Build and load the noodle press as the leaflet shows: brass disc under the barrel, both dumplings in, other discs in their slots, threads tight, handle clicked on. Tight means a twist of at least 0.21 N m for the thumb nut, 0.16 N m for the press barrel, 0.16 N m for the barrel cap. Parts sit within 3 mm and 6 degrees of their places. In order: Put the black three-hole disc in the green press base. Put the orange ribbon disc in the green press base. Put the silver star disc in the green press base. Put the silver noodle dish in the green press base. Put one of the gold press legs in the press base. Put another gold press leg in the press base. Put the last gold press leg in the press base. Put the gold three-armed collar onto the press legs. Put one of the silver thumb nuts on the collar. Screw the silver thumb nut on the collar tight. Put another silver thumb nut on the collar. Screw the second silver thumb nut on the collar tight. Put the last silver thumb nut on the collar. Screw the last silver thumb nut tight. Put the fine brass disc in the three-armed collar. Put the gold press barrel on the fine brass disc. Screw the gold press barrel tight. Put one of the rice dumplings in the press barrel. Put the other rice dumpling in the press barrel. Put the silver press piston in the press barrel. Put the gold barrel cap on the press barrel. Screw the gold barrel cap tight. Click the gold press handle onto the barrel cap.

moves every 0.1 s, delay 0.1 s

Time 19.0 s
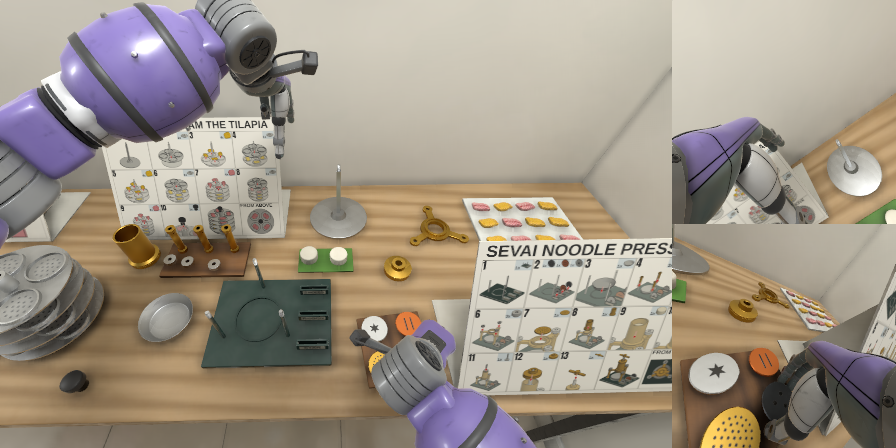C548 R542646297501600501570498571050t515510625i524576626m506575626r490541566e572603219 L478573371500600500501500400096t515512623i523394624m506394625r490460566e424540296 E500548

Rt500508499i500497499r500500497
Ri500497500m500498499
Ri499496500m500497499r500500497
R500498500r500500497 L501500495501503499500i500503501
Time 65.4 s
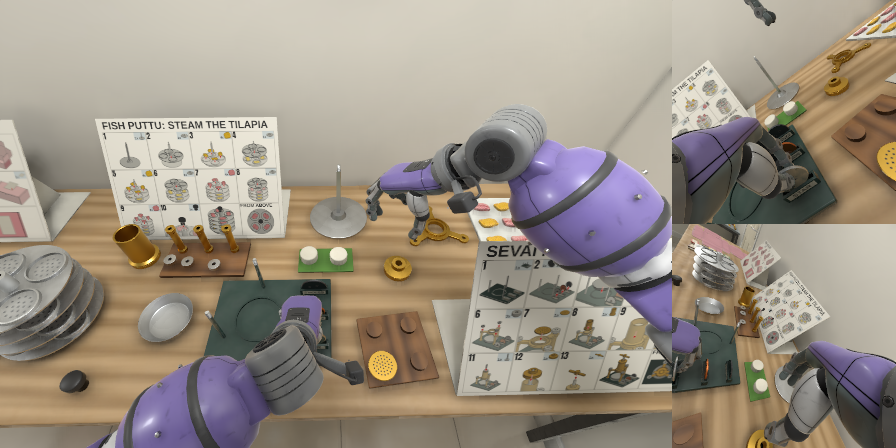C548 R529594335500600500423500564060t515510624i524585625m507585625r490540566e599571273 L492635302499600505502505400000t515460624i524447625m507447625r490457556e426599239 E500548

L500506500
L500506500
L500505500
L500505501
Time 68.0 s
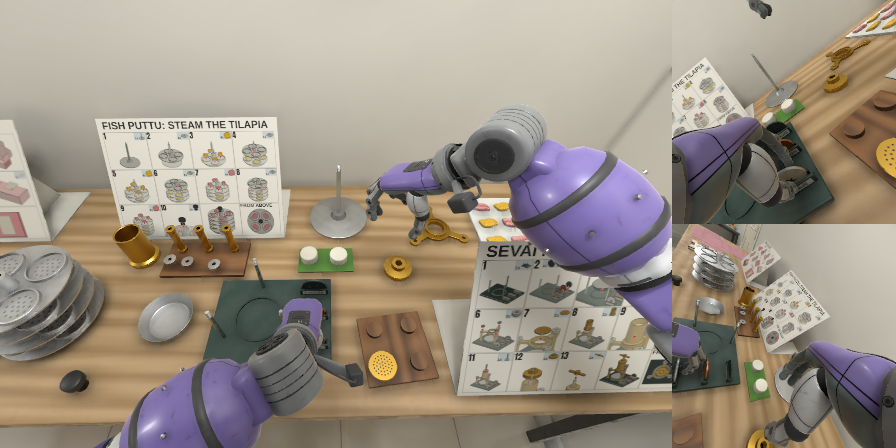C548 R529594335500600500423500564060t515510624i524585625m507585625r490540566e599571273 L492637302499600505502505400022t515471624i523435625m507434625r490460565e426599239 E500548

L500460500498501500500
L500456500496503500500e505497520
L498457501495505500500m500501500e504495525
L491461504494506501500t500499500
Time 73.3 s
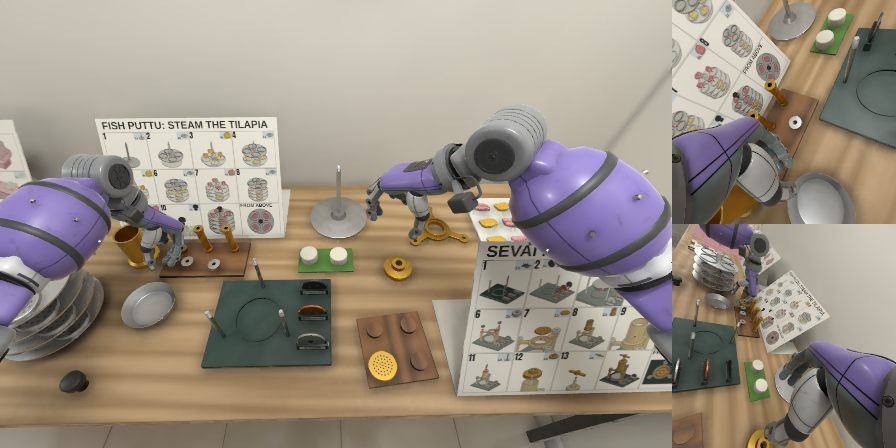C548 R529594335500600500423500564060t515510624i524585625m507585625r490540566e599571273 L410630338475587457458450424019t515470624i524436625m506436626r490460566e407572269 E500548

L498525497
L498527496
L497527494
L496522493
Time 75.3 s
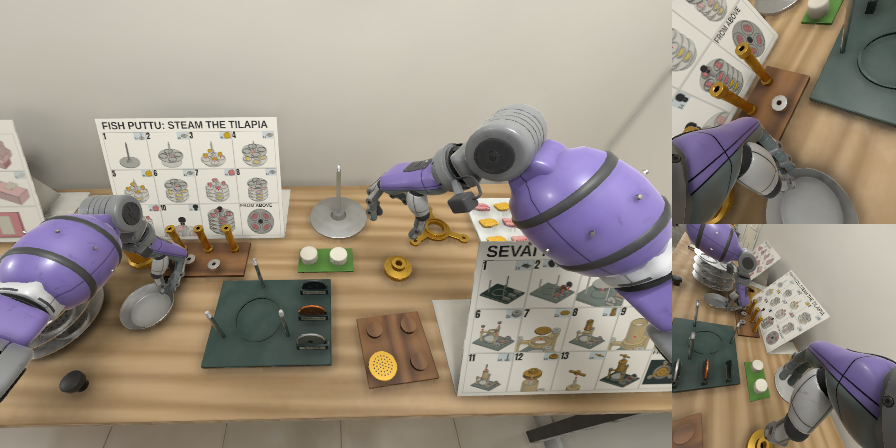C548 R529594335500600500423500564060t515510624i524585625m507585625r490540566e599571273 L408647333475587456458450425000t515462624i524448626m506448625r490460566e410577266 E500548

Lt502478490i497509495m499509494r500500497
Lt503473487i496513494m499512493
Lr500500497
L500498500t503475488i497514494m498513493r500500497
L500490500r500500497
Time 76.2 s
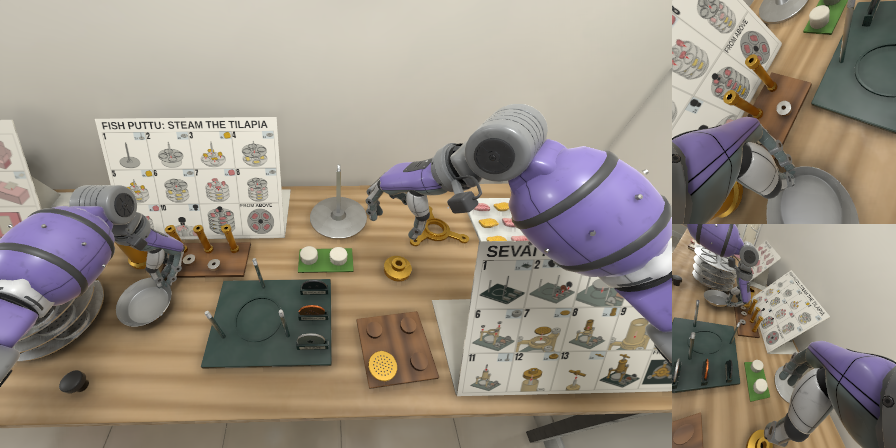C548 R529594335500600500423500564060t515510624i524585625m507585625r490540566e599571273 L409640333476587456459450424000t516460624i524448625m502450624r490460559e407575265 E500548

L520459497499484500500
L522459497499481500500t501475488m503510494r499499499
L523459497499480500500
L523462496498481500500
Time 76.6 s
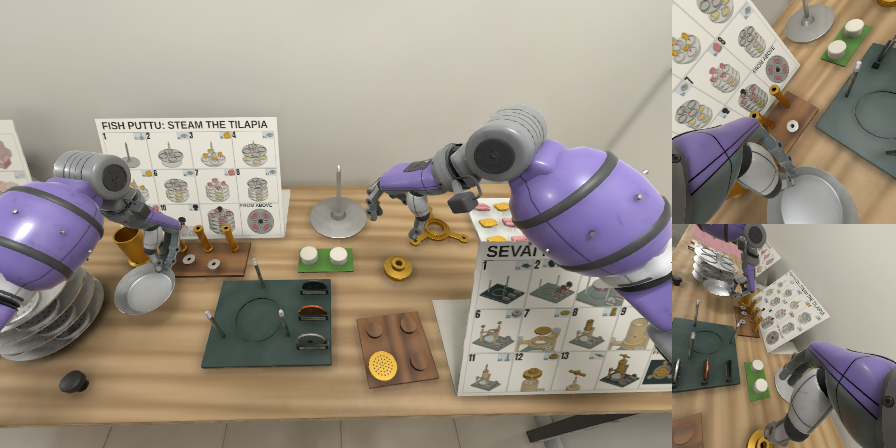C548 R529594335500600500423500564060t515510624i524585625m507585625r490540566e599571273 L416623332485587452476450417000t516460624i524448625m502450624r490458556e404573264 E500548

L523465496498481500500
L523471497499481500500e501495507
L524476497499481500500e498490507
L527484496499482499500e497489507
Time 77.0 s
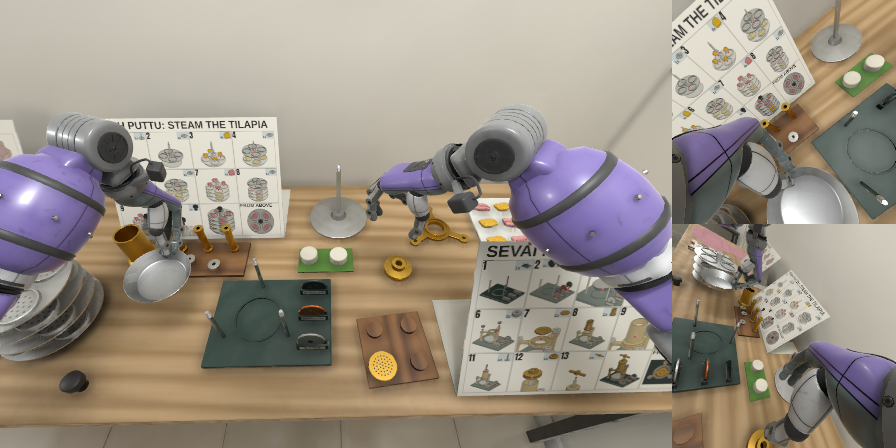C548 R529594335500600500423500564060t515510624i524585625m507585625r490540566e599571273 L428607330501586449503449414000t516460624i524448625m502450624r489458556e404571266 E500548

L531490495499481499500t500475488i496515493m503511493r500499500e499491507
L535503494499481499500e501496506
L536512494499481500500e504500506
L535521493499482500500t498474488i493512494m499510494e510508504
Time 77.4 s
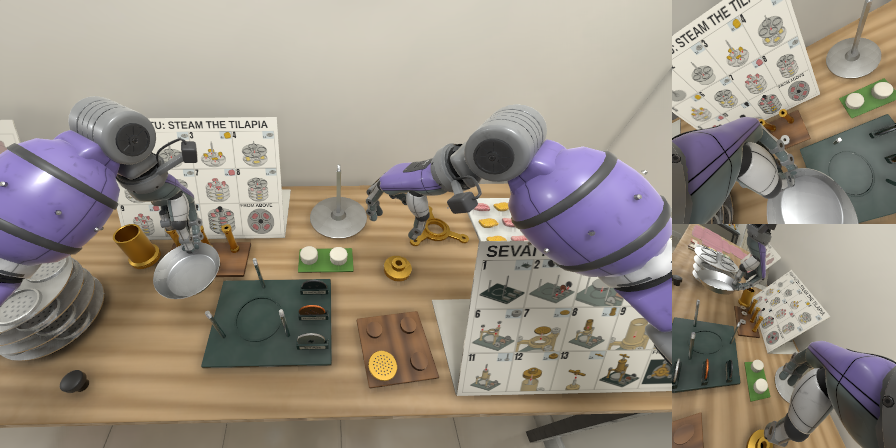C548 R529594335500600500423500564060t515510624i524585625m507585625r490540566e599571273 L442605328515586450525448418000t517460624i527451624m507449625r489457556e405569269 E500548

L533522494499484499500e514514502
L526519495499487499500
L517514497499491499500
L508506499t501473487i493510495
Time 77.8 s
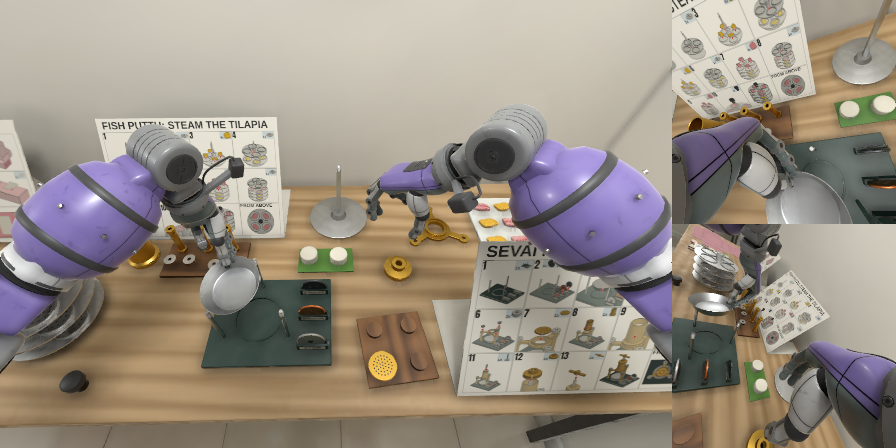C548 R529594335500600500423500564060t515510624i524585625m507585625r490540566e599571273 L454613326526585454542447426000t514460624i527452624m509448625r489457556e410574270 E500548

L503502500500499500500
Lt504474487
Lt506474488i499510495
L500501500499500500500
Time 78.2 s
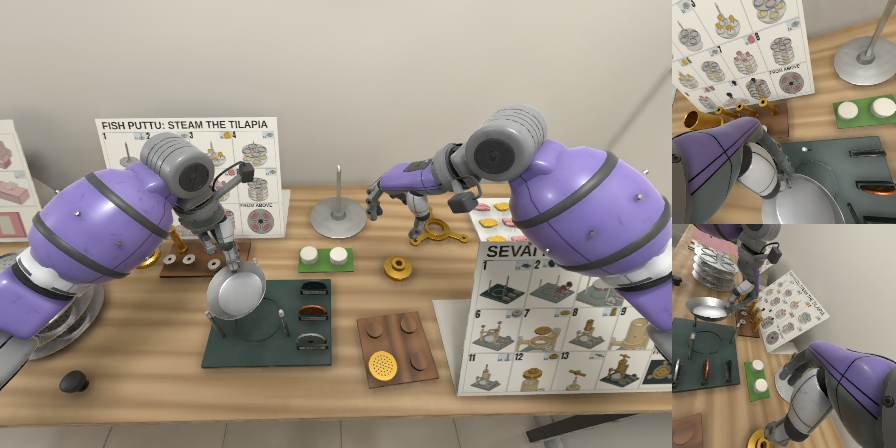C548 R529594335500600500423500564060t515510624i524585625m507585625r490540566e599571273 L456614326527585454543447427000t511460623i521451624m509447625r489457556e410574270 E500548

L503508501495500504500
L505516502492500507500t506474488m496513493e514497515
L505526502494500505500e509497511
L501535502e505502502
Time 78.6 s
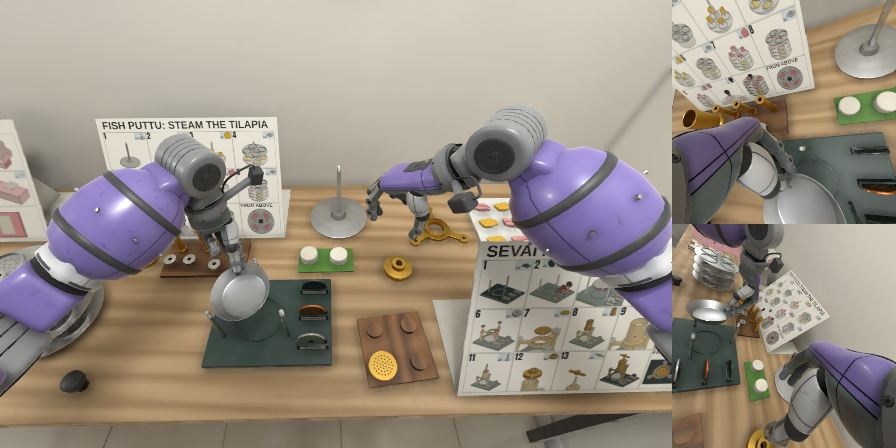C548 R529594335500600500423500564060t515510624i524585625m507585625r490540566e599571273 L457619327522583448546444431000t512460623i525452624m509447625r489457556e414574274 E500548

L499540499t507473487i496508496m497514492
L499539499500500500500
L500534500t509473487i496509496
L501529500
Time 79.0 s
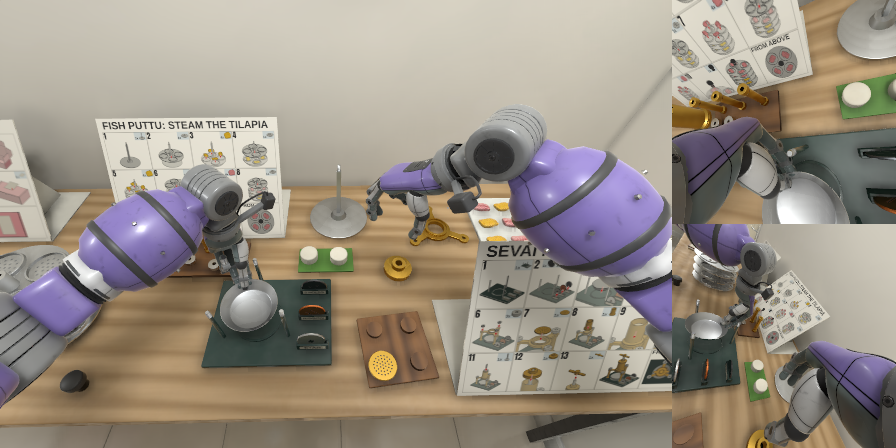C548 R529594335500600500423500564060t515510624i524585625m507585625r490540566e599571273 L457633327521582447547444432000t512460623i524450624m502449624r489457556e416577273 E500548

L500520500i497513494
L500515499
L500511500
L501509500t504473487i493514493m503511494
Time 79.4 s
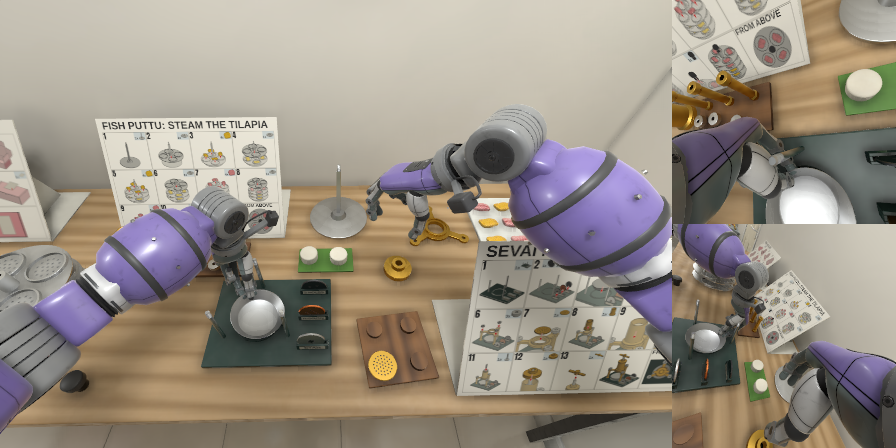C548 R529594335500600500423500564060t515510624i524585625m507585625r490540566e599571273 L457642327521582447547444432000t516460624i527450625m502450623r489457556e418580271 E500548

L500506500
hold
Lm499510494
hold
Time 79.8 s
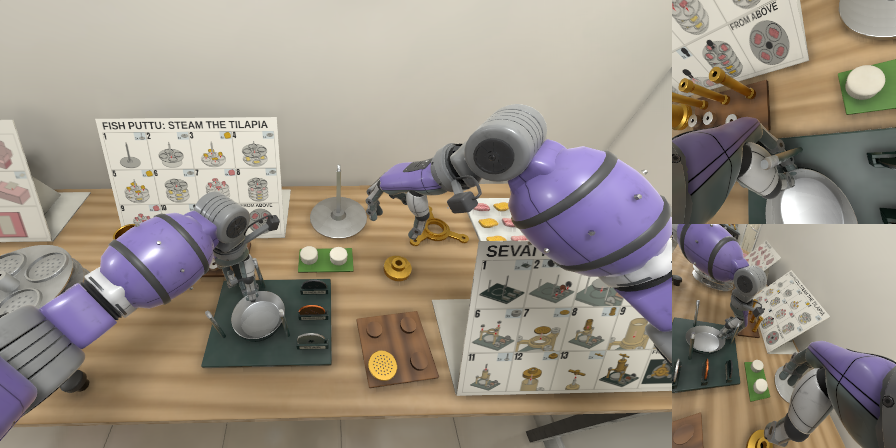C548 R529594335500600500423500564060t515510624i524585625m507585625r490540566e599571273 L457645327522582447546444432000t516460624i526451624m507449624r489457556e419580271 E500548

hold
L498503501
L496504502
hold
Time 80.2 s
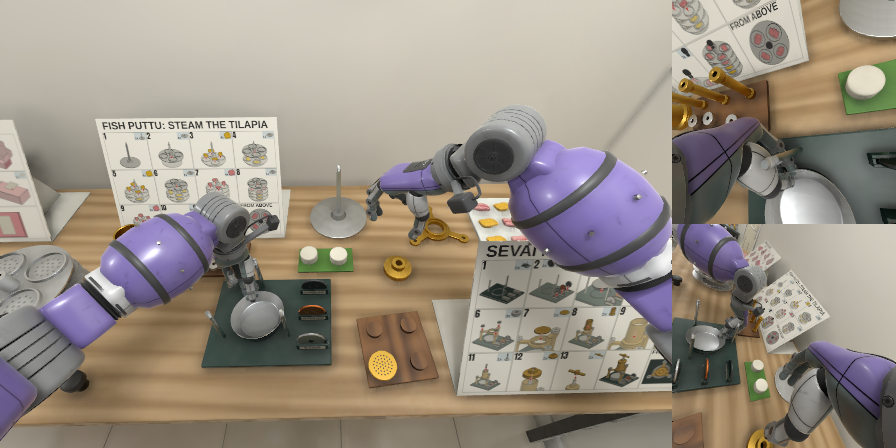C548 R529594335500600500423500564060t515510624i524585625m507585625r490540566e599571273 L457645327522582447546444432000t515460624i526451624m508449624r489457556e419580271 E500548

hold
hold
L500500500500500500500
Lt506472487m497510495
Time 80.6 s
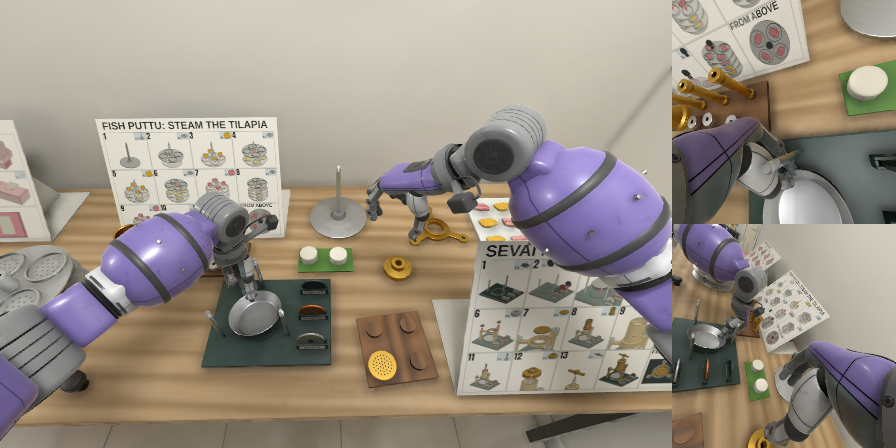C548 R529594335500600500423500564060t515510624i524585625m507585625r490540566e598571273 L456645328522582447546444432000t515461624i526452624m508449624r489457556e419580272 E500548

hold
Lm498512494
L500500500
Lt507472487m501513493
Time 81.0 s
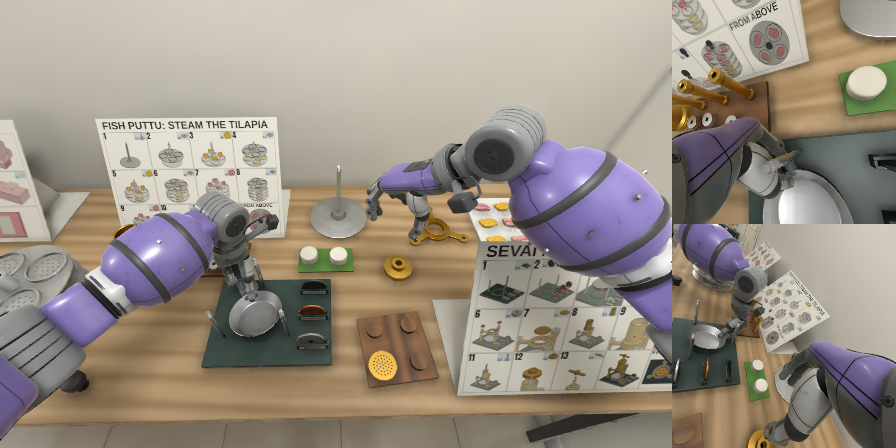C548 R529594335500600500423500564060t515510624i524585625m507585625r490540566e598571273 L457645327522582447546443432000t515460624i526451624m504448625r489457556e419580271 E500548

hold
hold
hold
L500500500
hold
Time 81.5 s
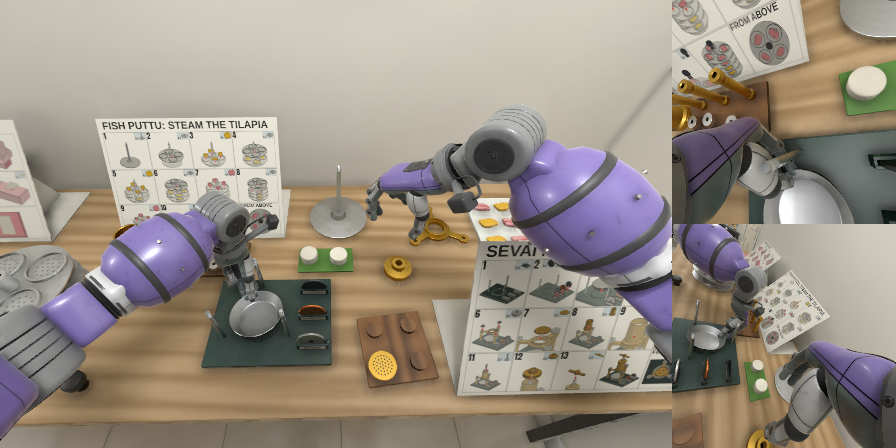C548 R529594335500600500423500564060t515510624i524585625m507585625r490540566e599571273 L457645327522582447546443432000t515460624i526451624m504449625r489457556e419580271 E500548

Li493514493
hold
Lt504483493i495509496m501508496
Lt501497499i499501499m500501499
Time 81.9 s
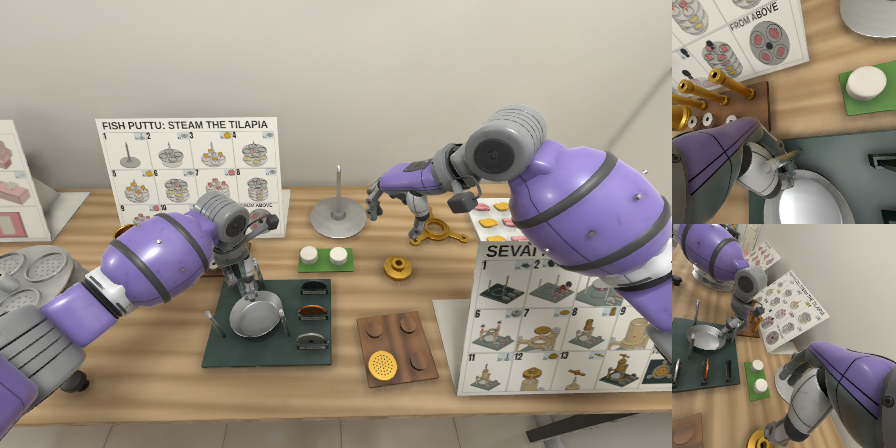C548 R529594335500600500423500564060t515510624i524585625m507585625r490540566e599571273 L457645327522582447546444432000t515460624i526451624m504449625r489457556e419580271 E500548

Lt500501500i501500500m499499500
Lt500501500i501499500m499498500
Lt500501500i501498500m500498500
Lt501501500i501497500m500497500
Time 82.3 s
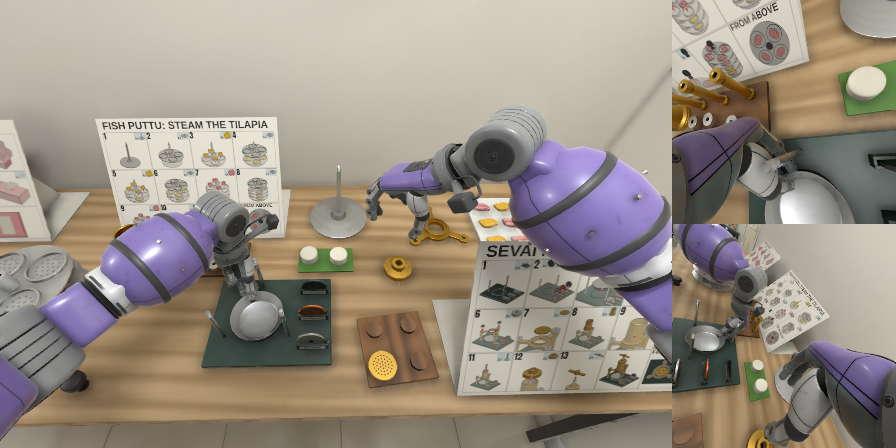C548 R529594335500600500423500564060t515510624i524585625m507585625r490540566e599571273 L457645327522582447546444432000t514463624i526450624m504448625r489457556e419580271 E500548

Lt501504499i502491500m500494500r500501503
Lt501504500i501489501m501495501r500501505
Lt500504500i499493501m502496501r500501505
Li498497501r500501505
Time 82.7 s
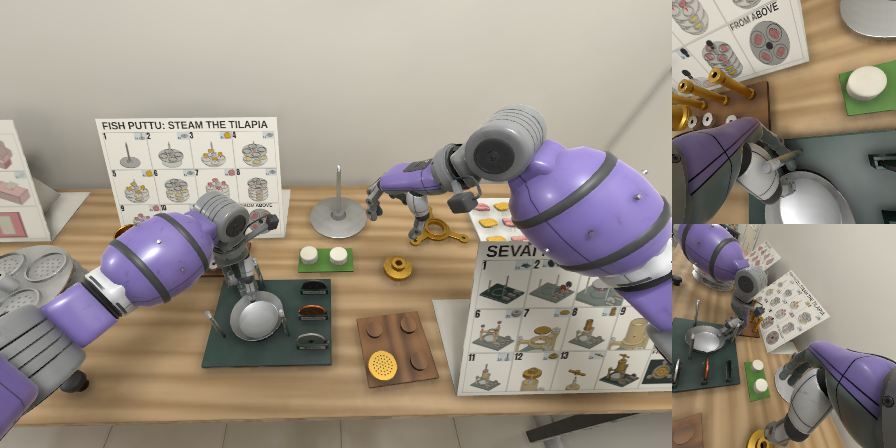C548 R529594335500600500423500564060t515510624i524585625m507585625r490540566e599571273 L457645327522582447546443432009t515467624i527443624m505442625r489458559e419580271 E500548

Li497498501m501498500r501501504
Li498498501m501498500r501501504
Li498497501m501497500
Lt500499500i500498501m500499500
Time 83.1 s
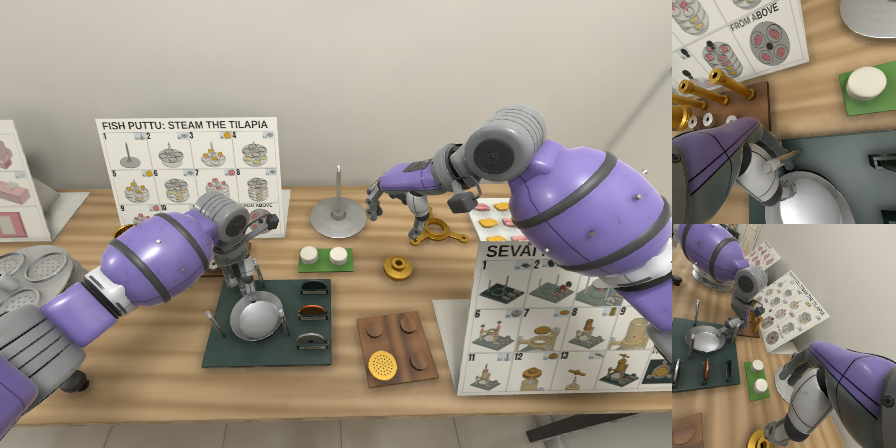C548 R529594335500600500423500564060t515510624i524585625m507585625r490540566e599571273 L457645327522582447546444432013t515469624i523441625m506441625r490459565e419580271 E500548

Lt501494499i500501500m500502500r500500499
L499498502t501488497i500504499m499505499r500500497
L496490507500500501500t501485495i499506497m499506497
L494479510t499503502i501498501m500497501r500500502
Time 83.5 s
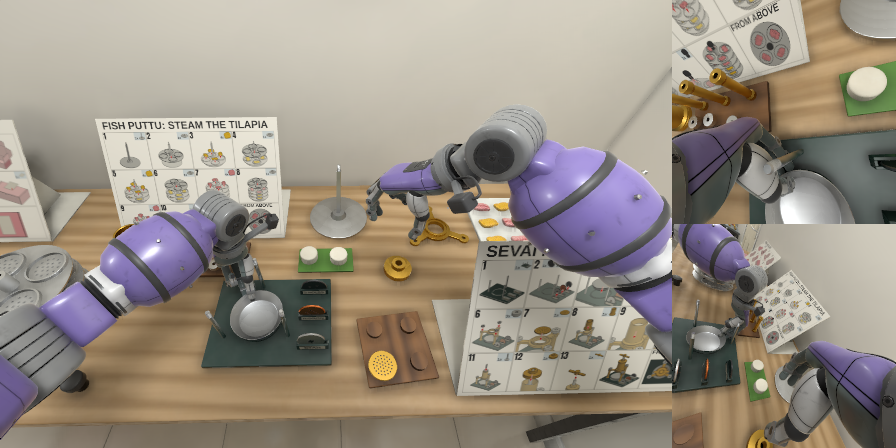C548 R529594335500600500423500564060t515510624i524585625m507585625r490540566e599571273 L456644328522582447546444432002t516461622i523444624m506444624r490459564e419580271 E500548

L495466507t499507503i501495502m501494502
L501505498t499509503i501495502m501494502
Lt500503500m500498500
hold
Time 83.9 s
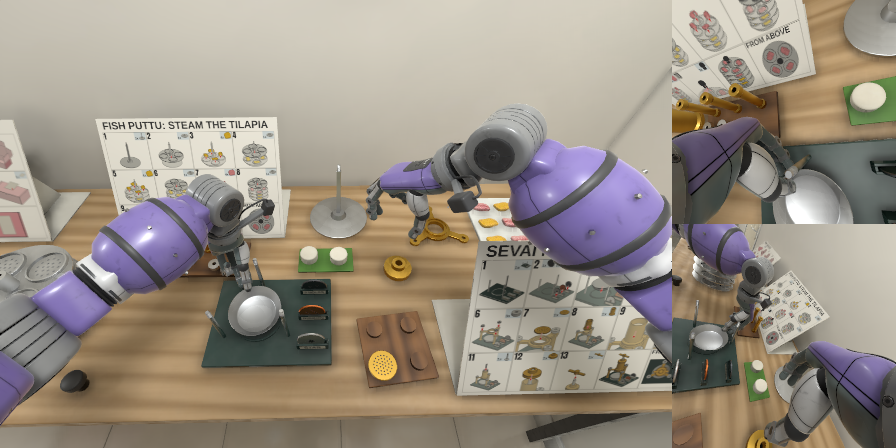C548 R529594335500600500423500564060t515510624i524585625m507585625r490540566e599571273 L455641329521582447547444432013t514467625i524440626m507439625r490459566e418578273 E500548

Lm500501500
Lt500499500
hold
L502501498
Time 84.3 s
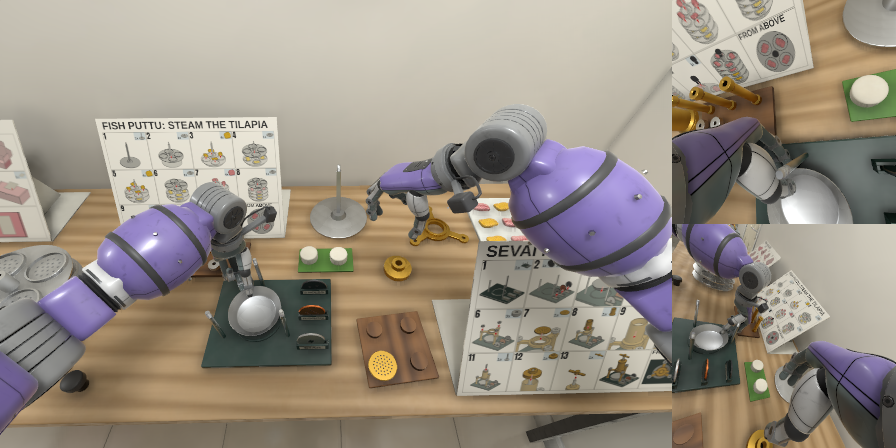C548 R529594335500600500423500564060t515510624i524585625m507585625r490540566e599571273 L455641329521582447547444432012t515467624i524440626m507440625r490459566e419579273 E500548

L503501496
L504501495
L503501495
hold
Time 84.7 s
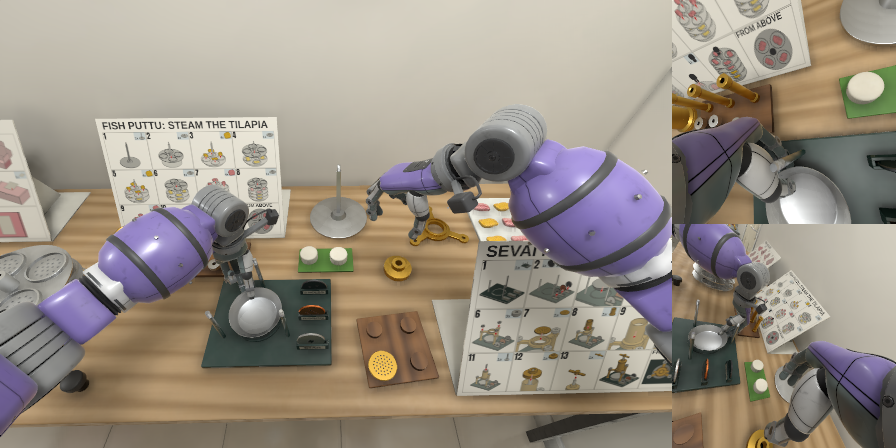C548 R529594335500600500423500564060t515510624i524585625m507585625r490540566e599571273 L457642328521582447547444432012t515466624i524440626m507440625r490459566e419580272 E500548

hold
hold
L498497504
L494493507t501501500
L492486509
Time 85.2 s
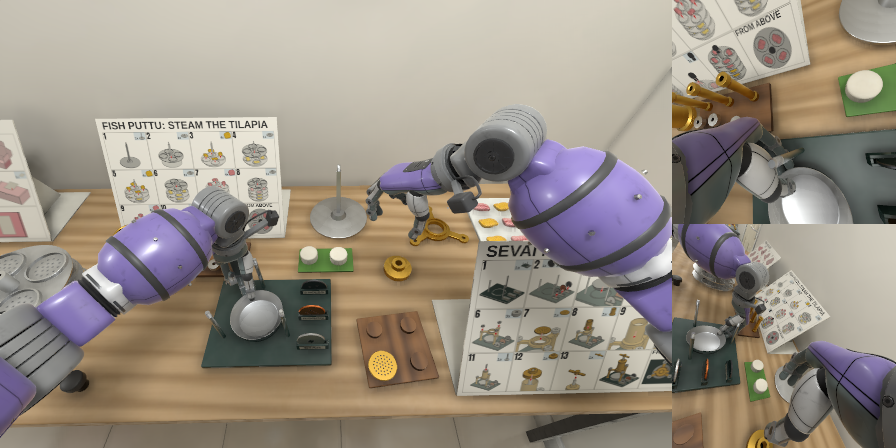C548 R529594335500600500423500564060t515510624i524585625m507585625r490540566e599571273 L457642328521582447547444432012t515466624i524440626m507440625r490459566e419580272 E500548

L491480508
L494470506
L497462503t500499500
L499458501
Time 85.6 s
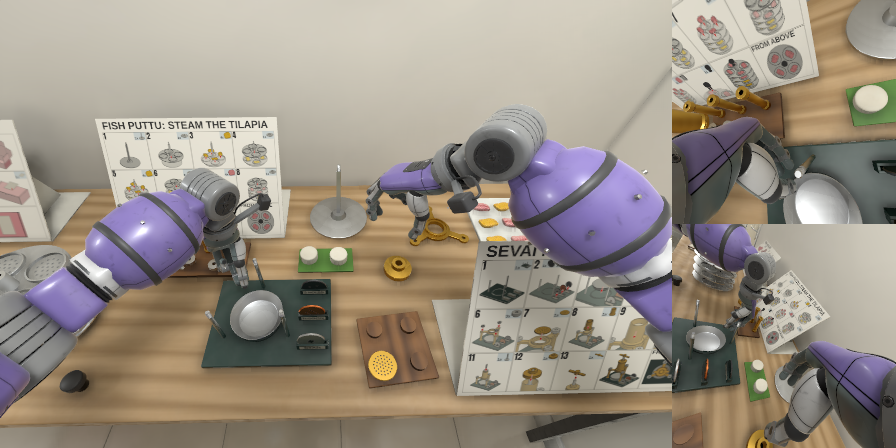C548 R529594335500600500423500564060t515510624i524585625m507585625r490540566e599571273 L453633331521582447547444432012t515467624i524439626m507440625r490459566e417576274 E500548

L499460501t500501500m500499500
L498469505502503500500e493487506
L496480511506506501500t499502500i500498500m500498500
L491491521513511501500t500503500i500496500m500497500
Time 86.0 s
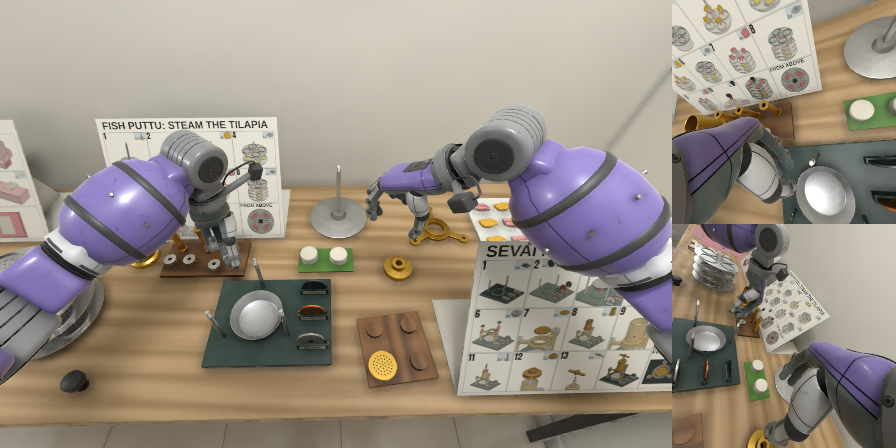C548 R529594335500600500423500564060t515510624i524585625m507585625r490540566e599571273 L453617332520583448546445430013t515467625i524439626m507439625r490459566e414571276 E500548

L486498530518516501500t500502500i500498500m500498500
L483502536522519502500t500505500i500495500m500495500
L483503538523520502500t500502500i500498500m500498500
L483503537523520502500t500506500i500494500m500494500
